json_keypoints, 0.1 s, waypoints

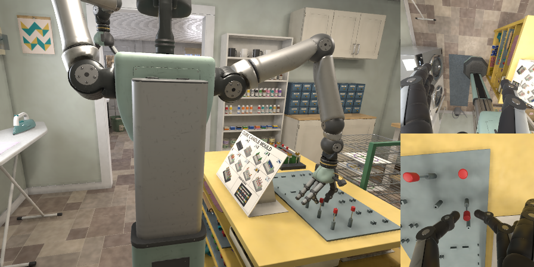R -53 -637 933, 0 0 -100, -1 100 0, 27, tips 0 -23 145, 23 103 129, 0 21 147, -23 95 135. L 502 221 1436, 0 0 -100, 0 -100 0, 126, tips 0 76 145, 23 -74 147, 0 -74 147, -23 -74 147. Base. Camera -775 54 1432, 94 -23 -26, -23 -97 3
{"right": {"points": [-53.4, -637.3, 1053.4, -52.8, -660.7, 933.3, -53.2, -613.8, 933.4], "thumb": [0.0, -23.4, 144.7], "index": [23.0, 102.9, 129.0], "middle": [0.0, 21.2, 146.9], "ring": [-23.0, 95.4, 135.3]}, "left": {"points": [502.4, 221.2, 1556.0, 502.3, 148.3, 1435.9, 502.3, 294.4, 1436.1], "thumb": [0.0, 75.7, 144.9], "index": [23.0, -74.1, 146.5], "middle": [0.0, -74.1, 146.5], "ring": [-23.0, -74.1, 146.5]}, "base": [0.0, 0.0, 0.000]}

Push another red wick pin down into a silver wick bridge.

{"right": {"points": [-54.3, -637.6, 1053.6, -53.2, -659.2, 933.6, -53.2, -615.9, 933.6], "thumb": [0.0, -21.0, 144.7], "index": [23.0, 102.0, 129.5], "middle": [0.0, 17.1, 146.9], "ring": [-23.0, 102.4, 129.3]}, "left": {"points": [502.8, 220.8, 1555.6, 502.9, 147.8, 1435.6, 502.9, 293.9, 1435.6]}, "base": [-0.4, 0.0, 0.000]}
